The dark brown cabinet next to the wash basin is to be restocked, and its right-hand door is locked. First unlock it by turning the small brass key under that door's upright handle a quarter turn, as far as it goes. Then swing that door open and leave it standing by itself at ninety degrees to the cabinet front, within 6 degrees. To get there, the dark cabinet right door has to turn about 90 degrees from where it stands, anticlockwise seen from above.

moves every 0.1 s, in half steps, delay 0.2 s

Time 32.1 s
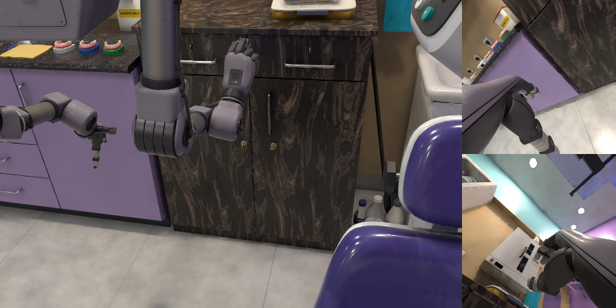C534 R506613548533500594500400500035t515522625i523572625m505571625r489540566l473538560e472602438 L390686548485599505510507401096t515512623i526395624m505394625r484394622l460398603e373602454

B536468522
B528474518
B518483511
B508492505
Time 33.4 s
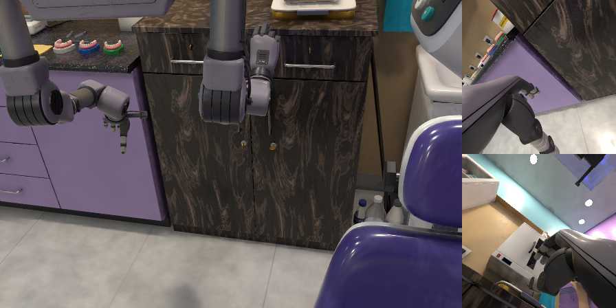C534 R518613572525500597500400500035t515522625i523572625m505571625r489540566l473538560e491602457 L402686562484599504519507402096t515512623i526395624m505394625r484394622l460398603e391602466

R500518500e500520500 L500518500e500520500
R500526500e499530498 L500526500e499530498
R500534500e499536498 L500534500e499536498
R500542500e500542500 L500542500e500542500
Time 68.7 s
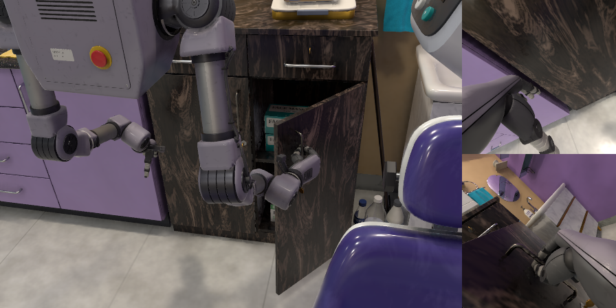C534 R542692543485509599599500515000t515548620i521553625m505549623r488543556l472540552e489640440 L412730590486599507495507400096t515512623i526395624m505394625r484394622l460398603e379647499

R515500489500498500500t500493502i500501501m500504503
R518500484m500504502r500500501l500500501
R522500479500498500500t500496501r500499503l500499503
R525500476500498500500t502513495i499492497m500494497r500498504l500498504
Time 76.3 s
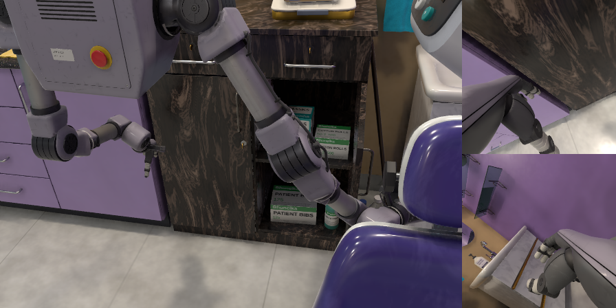C534 R618694494533509594594500467042t515519624i523575625m505576626r489540566l473537559e526632448 L413730590486599507495507400096t515512623i526395624m505394625r484394622l460398603e379647499

R519504490500516500500t500494500i501506500m500506500
R511502493500510500500t500490500i501510500m500509500
Rt500492500m500508500
hold
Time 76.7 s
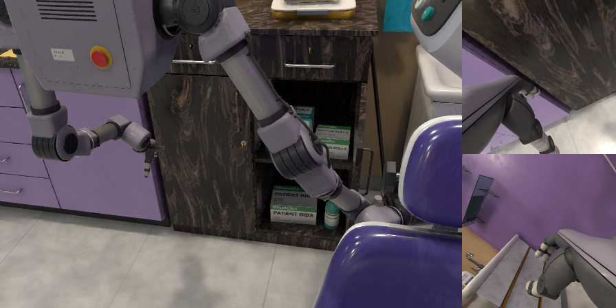C534 R623695491544508590590500456055t515512624i524582625m505582626r489540566l473537559e528632451 L413730590486599507495507400096t515512623i526395624m505394625r484394622l460398603e379647499

Ri500502500
Rt500499500
hold
hold
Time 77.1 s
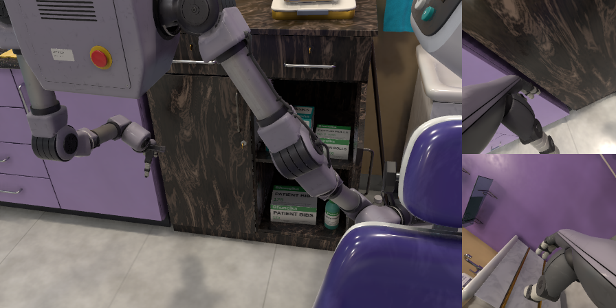C534 R623695491544508590590500456065t515507624i524587625m505587626r489540566l473537559e528632451 L413730590486599507495507400096t515512623i526395624m505394625r484394622l460398603e379647499

hold
hold
hold
hold
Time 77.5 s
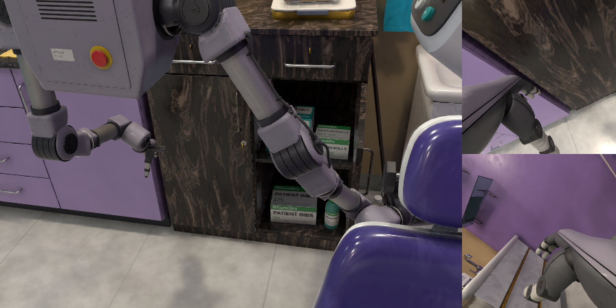C534 R623695491544508590590500456066t515506624i524587625m505587626r489540566l473537559e528632451 L413730590486599507495507400096t515512623i526395624m505394625r484394622l460398603e379647499

hold
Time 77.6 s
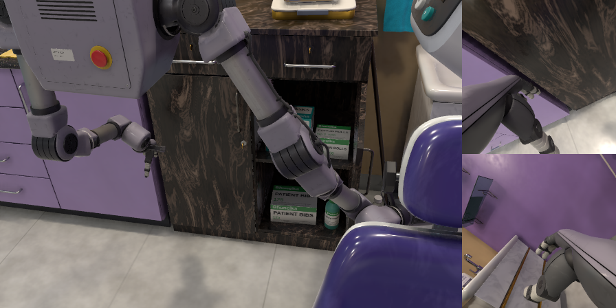C534 R623695491544508590590500456066t515506624i524587625m505587626r489540566l473537559e528632451 L413730590486599507495507400096t515512623i526395624m505394625r484394622l460398603e379647499

hold
hold
hold
hold
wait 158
done
